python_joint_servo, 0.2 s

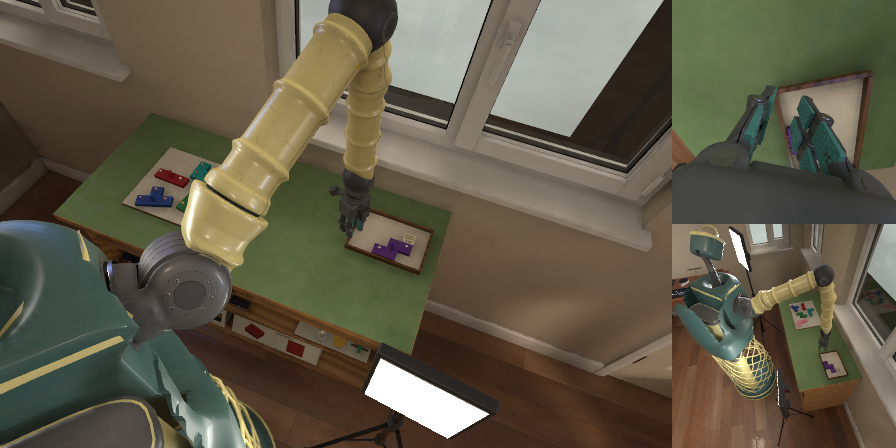R joints 145 49 -48 117 -3 -4 -74, 305 -735 105, 0 0 -100, 21 -98 0, 31. Torso joints 832. Base. Camera -307 -286 1200, 48 -31 -82, -47 -88 6
arm.servo_j([2.525, 0.862, -0.831, 2.036, -0.046, -0.072, -1.286])
arm.gripper.move(0.031)
torso.move(0.832)
base.move(0.000, 0.000, 0.000)

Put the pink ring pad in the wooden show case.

arm.servo_j([2.444, 0.811, -0.722, 2.072, -0.054, -0.034, -1.267])
